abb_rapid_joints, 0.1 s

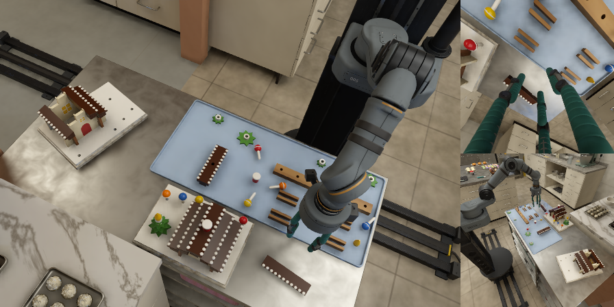R joints -19 24 45 82 -17 60 -101, 650 11 83, 2 -1 -100, -98 17 -2, 56. Torso joints 757. Base. Camera 1064 -89 1008, -50 -16 -85, -43 90 8
MoveAbsJ [-19.0,24.0,45.4,81.8,-16.5,60.2,-101.0], vmax, fine, tool0;
g_MoveTo 56.0;
Set_torso [756.7];
Set_base [0.0,0.0,0.0];

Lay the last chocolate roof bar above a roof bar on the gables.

MoveAbsJ [-15.4,19.0,51.8,68.9,-18.3,65.7,-101.6], vmax, fine, tool0;
Set_base [0.0,-0.2,0.0];
